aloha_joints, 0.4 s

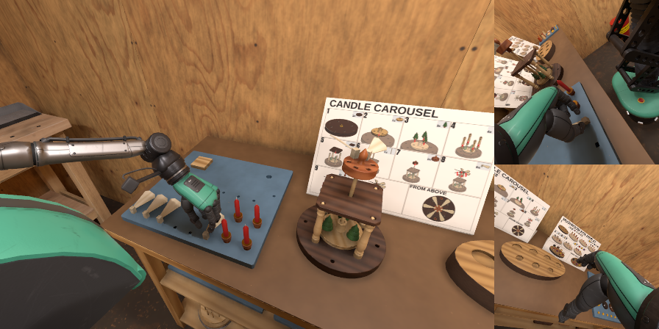R joints 110 113 -75 130 -92 67 -161, 382 -415 332, 25 0 -97, 97 0 25, 96, tips 15 -12 123, 21 106 124, 4 106 125, -13 107 122, -28 104 102. L joints 60 99 -77 109 130 -61 -83, 329 374 62, -5 -3 -100, -24 97 -2, 8, tips 15 -31 124, 15 -63 126, 6 -44 74, -10 -40 66, -21 -39 60. Torso joints 288. Base. Head 36 32. Camera 108 53 509, 64 50 -58, 59 -80 -5
[1.053, 1.731, -1.341, 1.903, 2.265, -1.059, -1.447, 0.08, 0.015, -0.031, 0.124, 0.015, -0.063, 0.126, 0.006, -0.044, 0.074, -0.010, -0.040, 0.066, -0.021, -0.039, 0.060, 1.913, 1.968, -1.301, 2.265, -1.599, 1.168, -2.810, 1.00, 0.015, -0.012, 0.123, 0.021, 0.106, 0.124, 0.004, 0.106, 0.125, -0.013, 0.107, 0.122, -0.028, 0.104, 0.102, 0.288, 0.000, 0.000, 0.000, 0.636, 0.557]

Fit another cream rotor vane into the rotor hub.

[1.029, 1.689, -1.356, 1.869, 2.244, -1.051, -1.464, 0.11, 0.016, -0.029, 0.125, 0.015, -0.065, 0.126, 0.006, -0.044, 0.074, -0.010, -0.041, 0.065, -0.021, -0.039, 0.060, 1.913, 1.970, -1.300, 2.266, -1.598, 1.168, -2.811, 1.00, 0.015, -0.012, 0.123, 0.021, 0.106, 0.124, 0.004, 0.106, 0.125, -0.013, 0.107, 0.122, -0.028, 0.104, 0.102, 0.288, 0.000, 0.000, 0.000, 0.636, 0.557]
